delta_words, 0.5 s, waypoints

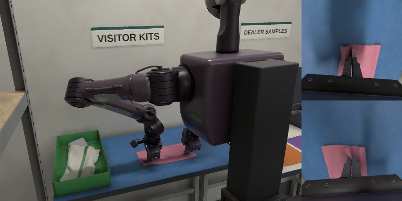R 167 608 1066, -12 91 39, 29 41 -87, 2. L -22 608 1005, -12 91 39, -28 -41 87, 2. Base. Camera 628, -1 30 95, 100 3 0

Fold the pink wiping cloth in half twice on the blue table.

R right 0 tipaway 0 open 15 L right 0 tipaway 0 open 15 B500500500
